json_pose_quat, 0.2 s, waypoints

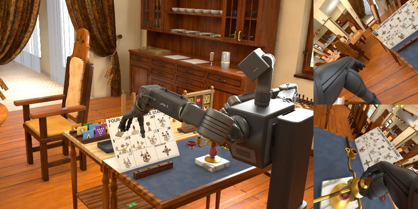R 442 -243 197, 0 0 -100, 83 56 0, 17, tips 9 24 104, 22 52 106, 4 54 105, -8 34 48, -18 34 43. L 341 454 405, 0 0 -100, -100 0 0, 81, tips 13 10 103, 18 -89 104, 3 -90 105, -11 -90 102, -24 -88 86. Base. Camera -657 1361 918, 67 -69 -28, -71 -70 3
{"right": {"position": [0.442, -0.243, 0.197], "rotation": [0.002, 0.471, 0.882, -0.001], "gripper": 0.017, "thumb": [0.009, 0.024, 0.104], "index": [0.022, 0.052, 0.106], "middle": [0.004, 0.054, 0.105], "ring": [-0.008, 0.034, 0.048], "little": [-0.018, 0.034, 0.043]}, "left": {"position": [0.341, 0.454, 0.405], "rotation": [0.001, 0.707, -0.707, 0.000], "gripper": 0.081, "thumb": [0.013, 0.010, 0.103], "index": [0.018, -0.089, 0.104], "middle": [0.003, -0.090, 0.105], "ring": [-0.011, -0.090, 0.102], "little": [-0.024, -0.088, 0.086]}, "base": [0.000, 0.000, 0.000]}

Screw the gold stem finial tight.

{"right": {"position": [0.443, -0.243, 0.197], "rotation": [0.001, 0.459, 0.888, -0.001], "gripper": 0.004, "thumb": [0.010, 0.025, 0.104], "ring": [-0.008, 0.033, 0.049], "little": [-0.017, 0.033, 0.044]}, "left": {"position": [0.341, 0.454, 0.404]}}
